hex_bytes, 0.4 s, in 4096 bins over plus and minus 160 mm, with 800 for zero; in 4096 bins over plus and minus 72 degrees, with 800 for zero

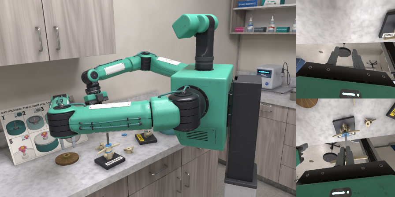R -249 440 1194, 22 95 -22, 71 0 70, 4. L -377 524 1046, 20 89 -41, 90 0 43, 38. Base. Camera 679, -1 28 96, 100 3 0

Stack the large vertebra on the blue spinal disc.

81F800870800800800FFF800800800800800800A87800800800
